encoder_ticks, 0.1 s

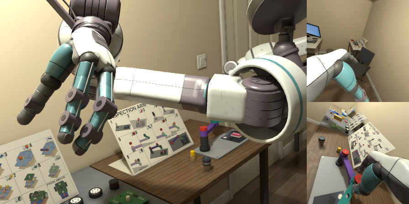R joints 131 61 -117 102 -62 43 140, 710 -256 145, -1 1 -100, 41 91 0, 28, tips 21 24 154, 22 92 155, 9 54 93. L joints 126 34 51 119 -97 -62 40, -48 818 583, -8 71 -70, 99 10 0, 119, tips 21 14 152, 30 -130 154, 6 -130 154. Torso joints 439. Base. Camera -489 946 720, 79 -55 -27, -59 -80 -10
3534,2737,718,3206,1340,2533,3643,28,21,24,154,22,92,155,9,54,93,3478,2431,2627,3407,942,1346,2506,119,21,14,152,30,-130,154,6,-130,154,439,0,0,2048

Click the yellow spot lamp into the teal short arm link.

3537,2734,739,3196,1369,2575,3605,18,22,33,153,23,84,154,9,54,90,3477,2431,2627,3407,942,1346,2506,119,21,13,152,30,-130,154,6,-130,154,440,0,0,2048
